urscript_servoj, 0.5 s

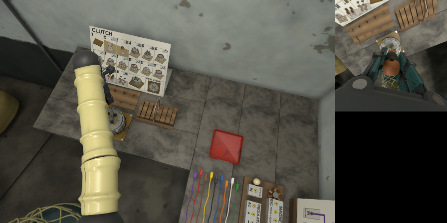R joints 132 31 56 83 -53 -86 -108, 811 -172 279, -1 2 -100, -53 -85 -1, 31. Torso joints 481. Base. Camera 543 -581 1071, 37 17 -91, 41 -91 0
servoj([2.3042, 0.5409, 0.9704, 1.4560, -0.9223, -1.4991, -1.8867])
rq_move(185)
set_torso([0.481])
set_base([0.000, 0.000, 0.0000])

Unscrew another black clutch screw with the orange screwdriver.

servoj([2.4219, 0.4669, 0.7654, 1.4696, -0.7845, -1.3793, -0.8691])
rq_move(254)
